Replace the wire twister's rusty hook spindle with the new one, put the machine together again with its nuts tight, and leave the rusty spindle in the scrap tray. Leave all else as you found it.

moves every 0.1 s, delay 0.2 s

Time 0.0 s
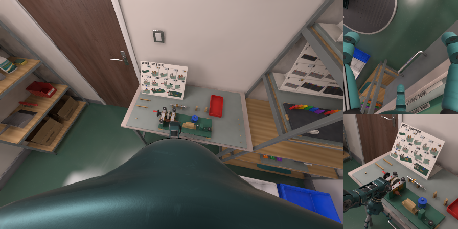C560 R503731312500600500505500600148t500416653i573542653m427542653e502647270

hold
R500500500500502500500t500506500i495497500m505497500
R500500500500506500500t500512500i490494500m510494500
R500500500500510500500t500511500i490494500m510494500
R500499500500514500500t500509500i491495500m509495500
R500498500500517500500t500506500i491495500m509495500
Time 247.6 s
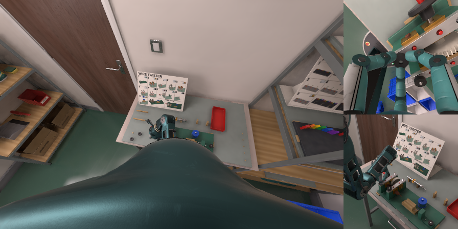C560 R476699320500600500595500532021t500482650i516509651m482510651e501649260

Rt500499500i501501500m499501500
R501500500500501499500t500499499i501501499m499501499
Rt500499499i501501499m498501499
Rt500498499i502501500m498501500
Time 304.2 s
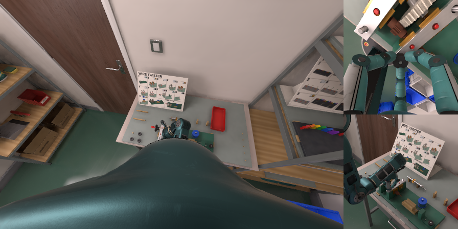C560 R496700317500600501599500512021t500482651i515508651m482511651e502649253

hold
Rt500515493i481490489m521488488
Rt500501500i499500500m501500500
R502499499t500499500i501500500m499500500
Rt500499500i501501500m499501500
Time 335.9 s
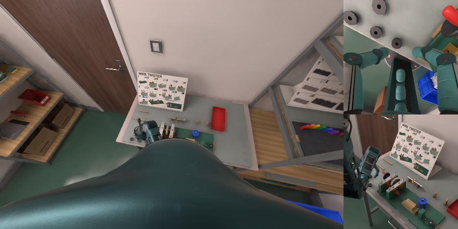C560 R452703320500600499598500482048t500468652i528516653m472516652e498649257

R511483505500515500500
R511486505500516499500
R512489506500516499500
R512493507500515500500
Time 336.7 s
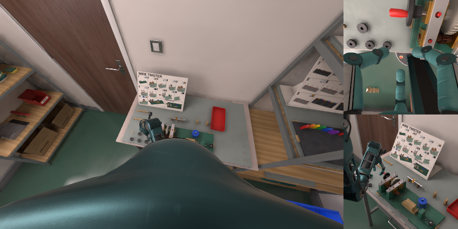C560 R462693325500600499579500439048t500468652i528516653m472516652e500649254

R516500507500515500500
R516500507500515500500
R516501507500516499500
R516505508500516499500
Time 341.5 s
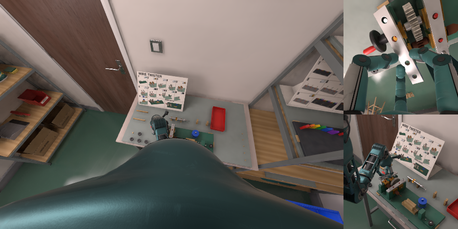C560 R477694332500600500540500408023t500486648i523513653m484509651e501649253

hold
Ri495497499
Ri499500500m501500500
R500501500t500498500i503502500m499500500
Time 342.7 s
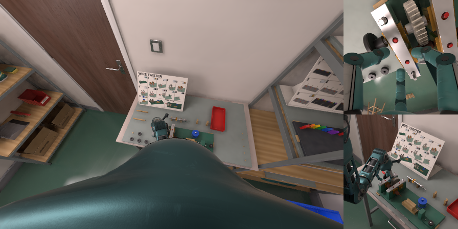C560 R477703332500600500539499408045t500469652i527515652m473516653e501649252

R500502500
hold
hold
Rt500505500i496498500m505497500
hold
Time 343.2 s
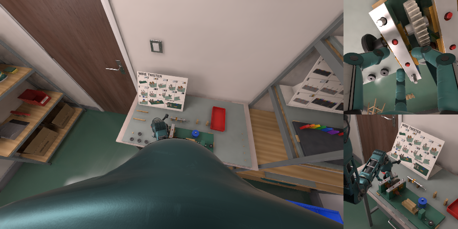C560 R477704332500600500539500408046t500469652i527515652m473516653e501649252

Rt500505500i496498500m505497500
Rt500505500i495497500m501500499
Rt500505500
Rt500505500i495497500
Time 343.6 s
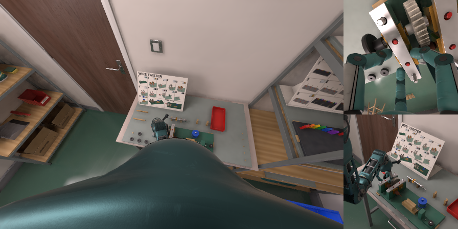C560 R477704332500600500539500408039t500474652i525514653m475515654e501649252

Rt500505500i499499499
Rt500502499i496498498m504498498
Rt500505497i491495496m509495497
Rt500508496i486492494m513493495
Rt500509496i485491494m514492495
hold
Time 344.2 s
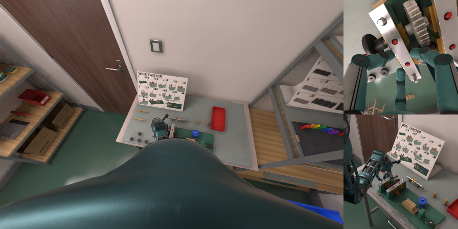C560 R477704332501600500539500408035t500479652i524514653m475514652e501649252

hold
hold
hold
R502499500t500503499
hold
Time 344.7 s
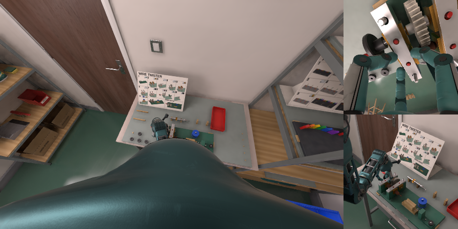C560 R476704332500600500539500408031t500485650i525514653m476514652e501649252

R502498500
R502497500
R502495500
hold
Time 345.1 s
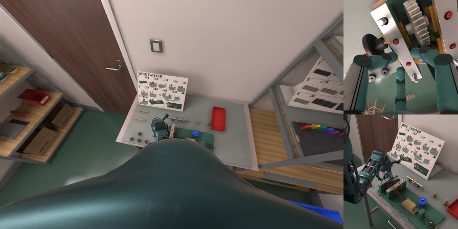C560 R477704332500600500539499408031t500485650i525514653m477514652e501649252

hold
Rt500504498m503498499
hold
Ri486491494
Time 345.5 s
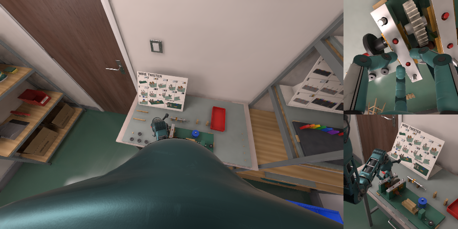C560 R477702332500600500539500408025t500484650i523513653m483510650e501649252

R500501500
R500503500i486490494
R500503500i487490494
R500502500i490492496m502498499
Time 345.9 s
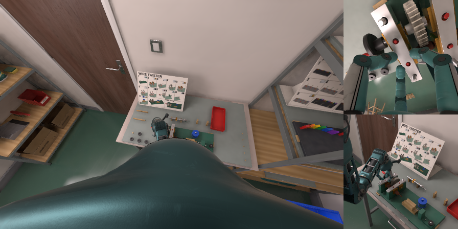C560 R477703332500600500539500408025t500484650i523514653m483510650e501649252

R500502500t500501500i497497499m501499500
Rt500499500i501500500m499500500
Rt500498500m499501500
Rt500498500i501501500m498501500
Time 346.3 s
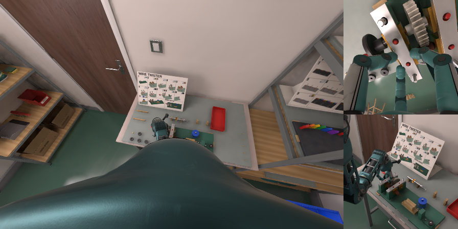C560 R477704332501600500539500408026t500484650i524514653m482510650e501649252

Rt500497500i502501500m498501500
Rt500491501i505503500m494503501
Rt500487501i504503499m491505501
Rt500490501i501501499m492505501
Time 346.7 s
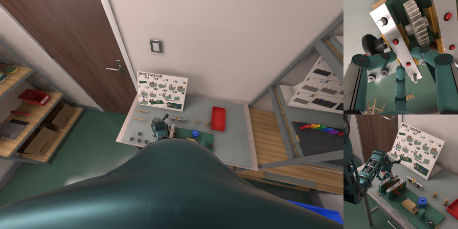C560 R477704332500600500539500408030t500482650i526515653m481511651e501649252

Rt500495501i498499499m492505501
Rt500495501i501500500m490506501
R498500500500499500500t500494501i503502500m489507501
R496500501m494504501
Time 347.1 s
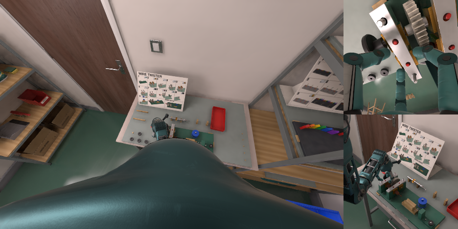C560 R477704332500600500539500408046t500470651i529517652m473515651e501649252

Rm501499500
R499500500m504498500
Rm504498500
hold
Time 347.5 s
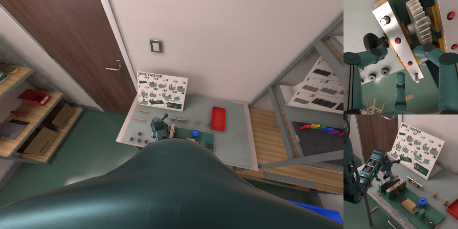C560 R476704332500600500540500408058t500464652i531518652m465520652e501649253

hold
Rt500505500i496498500m504498500
hold
Rt500505500i496498500m504498500
Rt500505500i496498500m504498500
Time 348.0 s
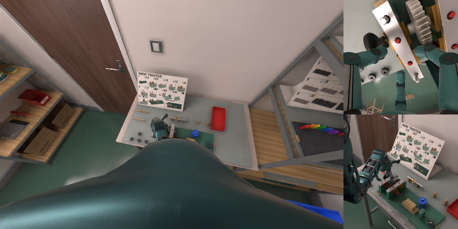C560 R476704332500600500540500408054t500465652i531518652m469518652e501649252

Rt500505500i496497500m504498500
Rt500505500i496497500m504498500
Rt500505500i499500500m504498500
Rt500505500m504498500
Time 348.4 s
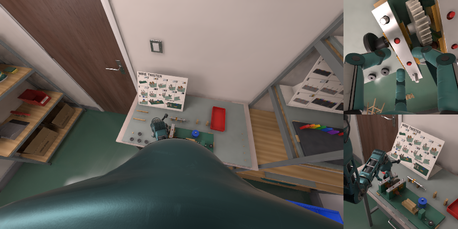C560 R476704332500600500540500408043t500472652i527516653m474515652e501649252

Rt500505500m504498500
Rt500505500m504498500
Rt500505500m504498500
Rt500505500m504498500
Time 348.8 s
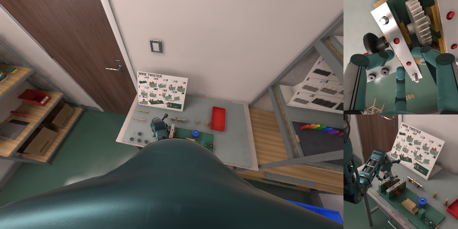C560 R476704332500600500540500408035t500478652i527515653m478513652e501649252

Rt500505500m505497500
Rt500505500m505497500
Rt500505500m506497499
Rt500505500m507496499
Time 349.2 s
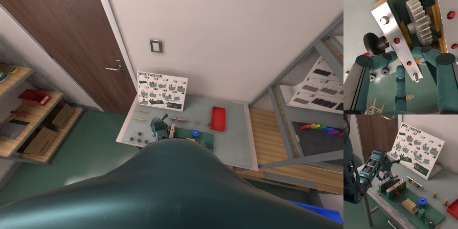C560 R476704332500600500540500408030t500485652i527516653m480511653e501649252

Rt500499500m507496499
Rm508496499
Rm509495498
Rm509495498
Ri498499499m510494497
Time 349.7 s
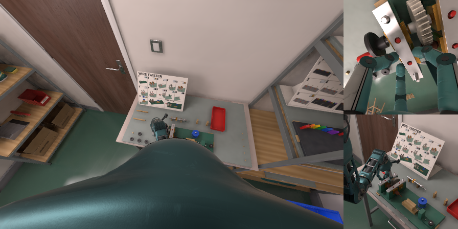C560 R476704332500600500540500408026t500487653i528516653m483510655e501649253

Rm510494497
Rm511494497
Rt500505498i492495498m512493494
Rt500511495i484491494m519489488
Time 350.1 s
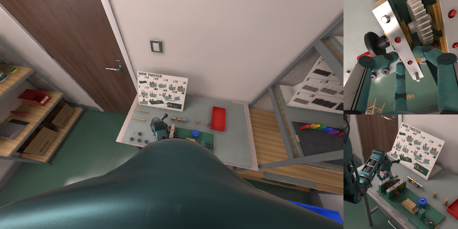C560 R475704332500600500540500408026t500486653i530517653m486508656e501649253

Rt500516491i476486489m526485481
Rt500512493
Rt500507496
R503500501t500502499
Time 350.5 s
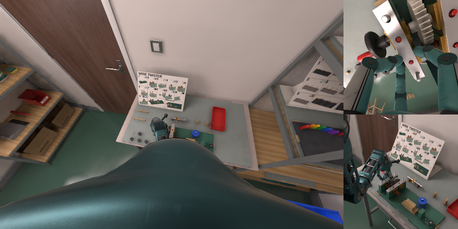C560 R475704332500600500540500408017t500498647i530517653m488507655e501649253

R503498500
R503497500
R503496500
R503494500
R503494500
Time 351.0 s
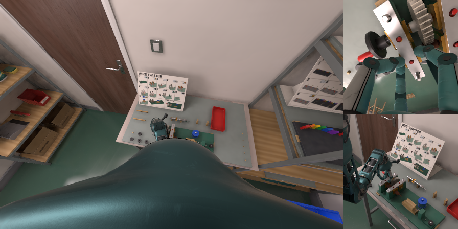C560 R475703332500600499539500408015t500500646i531518653m489506654e501649252

hold
hold
R503500500
R503501500
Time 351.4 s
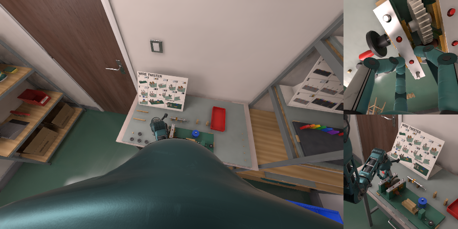C560 R475702332500600500539500408015t500500646i531518653m489506654e501649252

R503502500
R503503500
R504504500500499499500
R504504500m523487484
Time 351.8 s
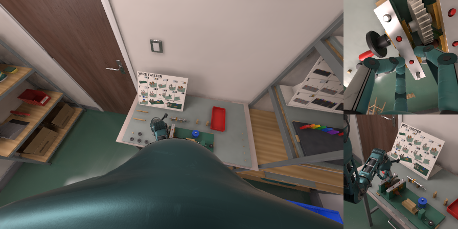C560 R475703332499600500540500408015t500500646i531518653m489506654e501649252

Rt500493503i481489493m513492490
Rt500476506i492495497m494503497
Rt500467507i500500499m481511499
Rt500470504i501501499m479512499
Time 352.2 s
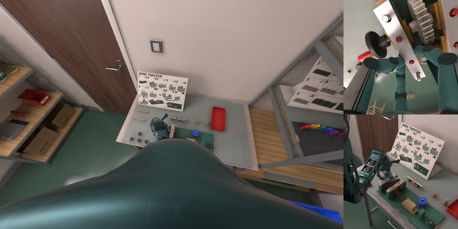C560 R475704332500600500540500408016t500500646i531518653m489506654e501649253

Rt500484501i503502500m480511499
Rt500494500m492505500
Rm498501500
Rm502499501
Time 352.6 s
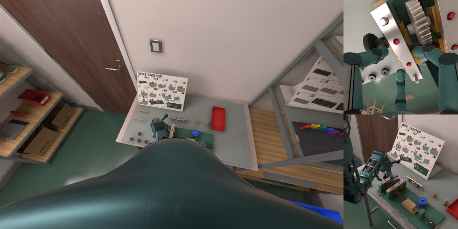C560 R476704332500600500540500408054t500464652i531518652m470517652e500649252

hold
hold
hold
R500495500
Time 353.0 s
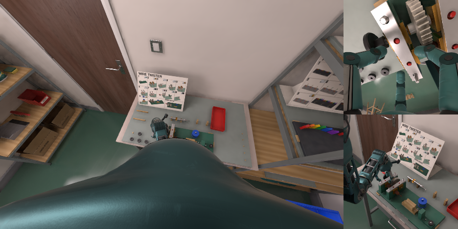C560 R476704332500600500540500408057t500463652i532518652m468519652e501649252

R499490500500499500500
R499485501500497500500
R499483501500494500500t500503500i498499500m503498500
R500486501500489500500t500505500i496498500m504497500
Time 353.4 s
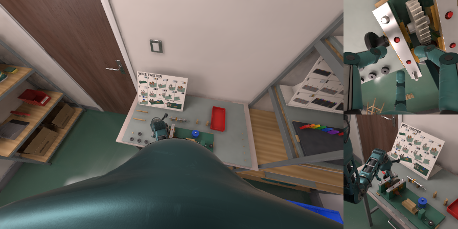C560 R476702332500600500541500409056t500463652i532518652m468518653e501649252

R501491499500485500500
R503495498500484500500t500503499i496498499m504498499
R504498498500484500500t500508498i490494497m511494497
R504499498499484500500t500502499i498499499m503498499
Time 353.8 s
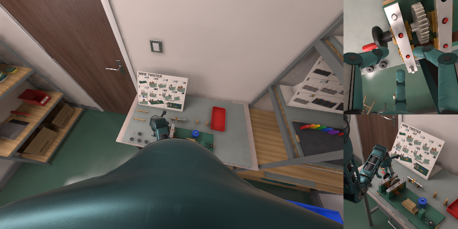C560 R475696332500600500554500416049t500468652i529517652m472516653e501649254

R504499498499484500500t500499501i502501501m498501501
R504499499500484500500
R503499499500484500500
R503500498499484500500
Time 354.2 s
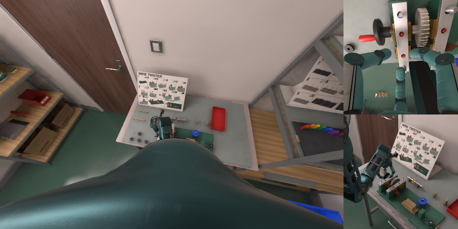C560 R477695331501600500573500432039t500471651i525514651m477513651e501649255

R503501498499484500500
R504502498500484501500
R504502498500484501500
R503502499500484500500
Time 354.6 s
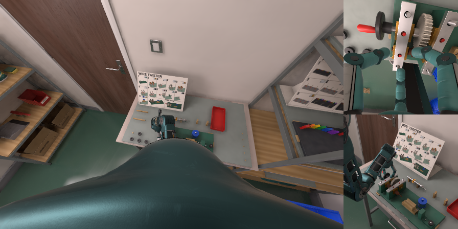C560 R479695330501600500587499451045t500469652i527516652m474515653e501649257

R502504499500485500500
R501510499499487500500
R501515499499490500500
R500514499500494500500
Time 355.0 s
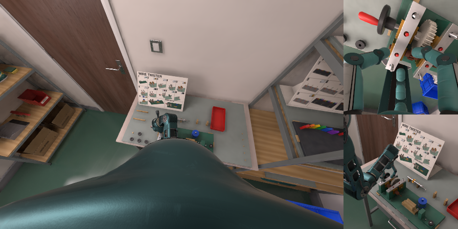C560 R480697330500600500596500474045t500469652i527516652m473515653e501649260

R500511500
R500508500
R501506500
hold
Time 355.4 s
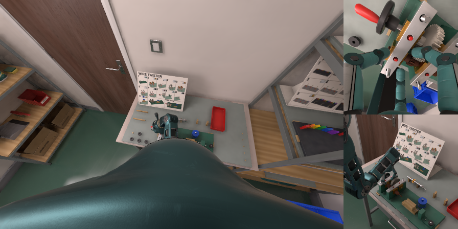C560 R480702329500600500599500483045t500469652i527516652m473515653e501649261

R501503499
R501503499499501500500i501501501
hold
Ri502501501
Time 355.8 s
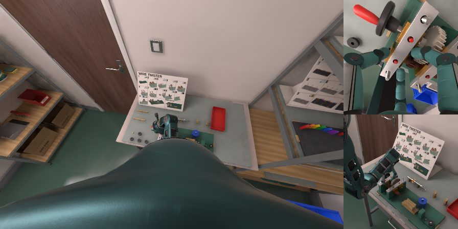C560 R480703330500600501599500484044t500469652i526515652m473515653e501649261

Rt500502500i500500501m502499500
R502502498t500505499i495497499m507496498
R502502497t500512496i486492494m515491494
R501502498t500500501i501500500m501500500
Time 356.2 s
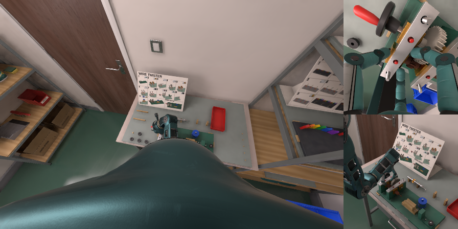C560 R480703330501600501599500483043t500470652i525515652m474515653e501649261

Rt500497501i505503502
Rt500496501i507504503m497502501
Ri507504502
Rt500505500i503502501m504498500
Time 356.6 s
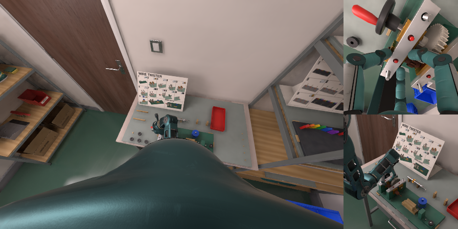C560 R480704329500600500599500483037t500472653i521512651m476514652e501649260

Rt500505500i501501501
Rt500505500
Rt500501499i499500500m502499499
Rt500508497i491495496m511494495
